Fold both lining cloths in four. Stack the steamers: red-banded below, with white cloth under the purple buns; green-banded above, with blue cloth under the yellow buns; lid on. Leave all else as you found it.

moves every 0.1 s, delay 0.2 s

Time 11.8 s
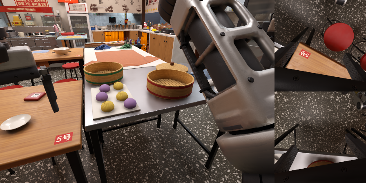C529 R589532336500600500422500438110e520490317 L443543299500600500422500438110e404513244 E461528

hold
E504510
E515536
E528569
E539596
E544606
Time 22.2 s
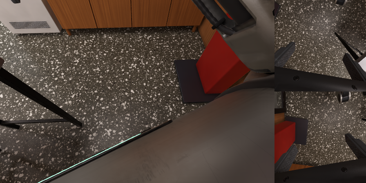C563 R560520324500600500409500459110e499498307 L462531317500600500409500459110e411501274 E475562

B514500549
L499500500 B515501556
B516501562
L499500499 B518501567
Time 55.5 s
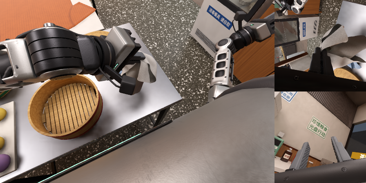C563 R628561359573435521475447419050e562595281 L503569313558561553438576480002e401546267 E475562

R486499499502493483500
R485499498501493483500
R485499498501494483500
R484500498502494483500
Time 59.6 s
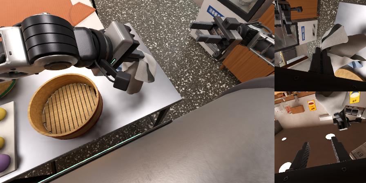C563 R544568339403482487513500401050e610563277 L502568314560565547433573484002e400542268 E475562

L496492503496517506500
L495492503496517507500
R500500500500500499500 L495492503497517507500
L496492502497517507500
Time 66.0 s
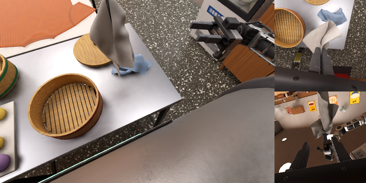C563 R544568339402483487513500401050e610562277 L482536329500600500597500525002e432501282 E475562

hold
R496501497499500501500
R491502492498501502500
R486503488497501502500
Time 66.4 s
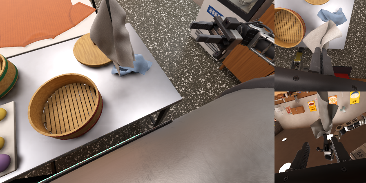C563 R544568339402483487513500401050e610562277 L482536329500600500597500525002e432501282 E475562

R483503485496501503503
R480504483495501503500
R479504482494502503496
R478504481495502503500
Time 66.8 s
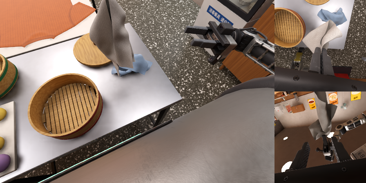C563 R538569334403479489512496401053e610565272 L482536329500600500597500526002e432501282 E475562

R478505481495501503500
R479505481495501503500
R479505481495502503500e494511483
R478505481494502503500e493511483
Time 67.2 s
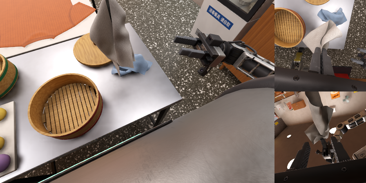C563 R529571326404474493510488401049e609568266 L482536329500600500597500526002e432501282 E475562

R478504481494501503503e492510485
R479505481495501503500e492509486
R479505481495502503496
R480504483495502503500
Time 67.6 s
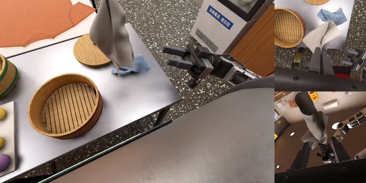C563 R519573318405469498509481402050e606572259 L483536329500600500597500526002e432501282 E475562

R482504484496501503500
R485504487496501502500
R489503491497501502500
R494501495499500501500
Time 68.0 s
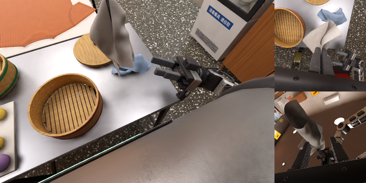C563 R510575310407464502508474404046e603576253 L482536329500600500597500526002e432501282 E475562

hold
hold
hold
R499500499500503500500
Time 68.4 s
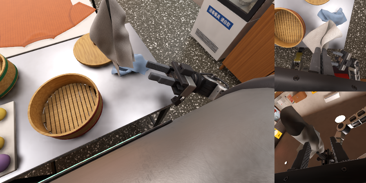C563 R507576308407462504507472404046e601577251 L482536329500600500597500526002e432501282 E475562

R497500499500506499503
R495500498500508499500
R493499499501511499495
R491499500501513498500
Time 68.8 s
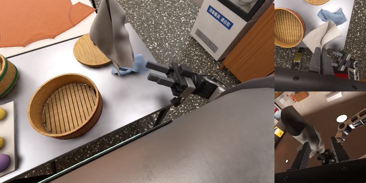C563 R507576308407463508503472404049e601577248 L482536329500600500597500526002e432501282 E475562

R489497501501513498500
R489497502500514499500
R489497503500513499500
R488496503500509499500
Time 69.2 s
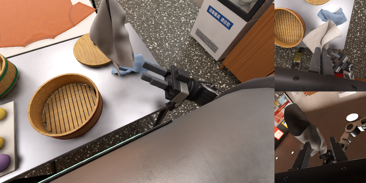C563 R503575308409465524485473405044e597579240 L482536329500600500597500526002e432501282 E475562

R487495504500504499497
R487495505
R487495506
R488495505
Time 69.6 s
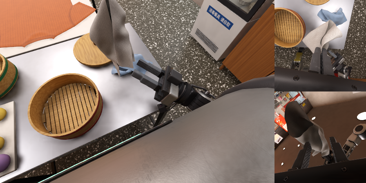C563 R498573309413466536472474408043e591581235 L482536329500600500597500526002e432501282 E475562

R491496504
hold
hold
R500500500
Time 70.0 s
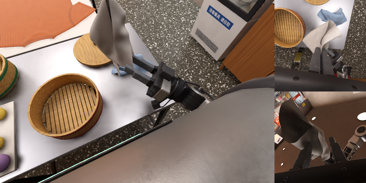C563 R493571311413466536472474408041e590584239 L483536329500600500597500526002e432501282 E475562

hold
R500500500500500500460
hold
hold
hold
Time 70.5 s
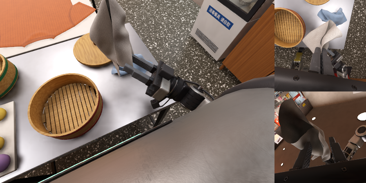C563 R492571312413466536472474408033e590584239 L482536329500600500597500526002e432501282 E475562

hold
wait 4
R502499501501498498500 L500501499500497499500
R505497503502497495500 L499502498499494497500
R508496504502496492500 L498503497498491496500e491501498
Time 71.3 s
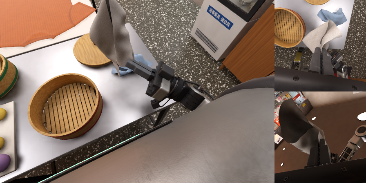C563 R492571311413466536472474408002e590584239 L482536329500600500597500526002e432501282 E475562

R510495505502495490500 L498503496497488495500
R511493505503493489500 L498503495497486494500
R511493506503493488500 L498504495497486493500
R511492506503493487500 L498503496497485493500
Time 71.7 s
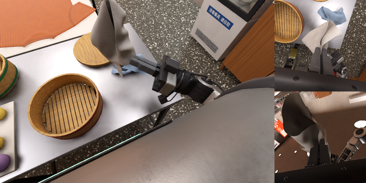C563 R496570313408475530475479405002e599579248 L482537327506600498592496538002e428502281 E475562

R511492506504493487500e525465531 L499503496497485493500
R511492506504493488500e520463529 L499503495497485493500
R510492506503493488500e517461527 L498503495497485494500
R509491506503493487500e514459526 L498503496497485494500
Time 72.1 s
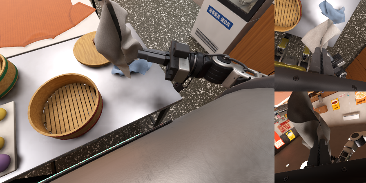C563 R501566316402493518483488402002e612564262 L481538325516599496581489558002e422505280 E475562

R509491506503493487500e510461523 L499503496497485493500
R508491505503493488500e506466519 L499503496497485493500
R508491505503493488500e503473515 L499502497497485493500
R507491505503493487500e501483512 L499502497497485493500
